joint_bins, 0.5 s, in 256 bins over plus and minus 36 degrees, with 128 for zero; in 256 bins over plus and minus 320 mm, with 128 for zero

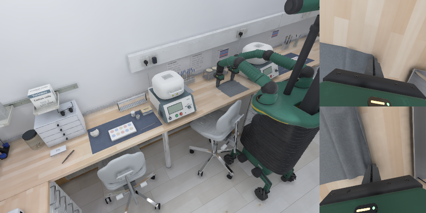R joints -12 73 2 43 -1 62 102, 653 -64 15, 2 1 -100, 100 2 2, 3. L joints 4 67 19 58 -22 56 -73, 641 147 14, 2 0 -100, 100 2 2, 3. Torso joints 676. Base. Camera -598 1320 1115, 72 -28 -63, -43 -90 -10

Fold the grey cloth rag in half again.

127 104 128 151 129 131 129 10 132 108 131 143 132 137 128 10 128 128 128 128
